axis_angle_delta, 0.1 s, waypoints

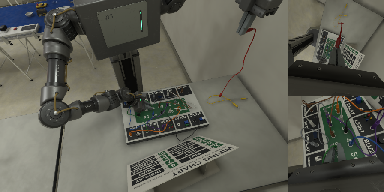R 349 23 65, 17 66 -73, 97 -25 0, 11. L 441 339 516, 0 0 -100, 100 -3 0, 2. Base. Camera 774 -129 831, -55 15 -82, 36 93 -6

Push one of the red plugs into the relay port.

right position: 0.0 0.0 -0.1; rotation: 0.03 -0.67 0.74 0.8; gripper: 0.0
left position: 0.0 0.0 -0.1; gripper: 0.0
base: 0.0 0.0 0.1
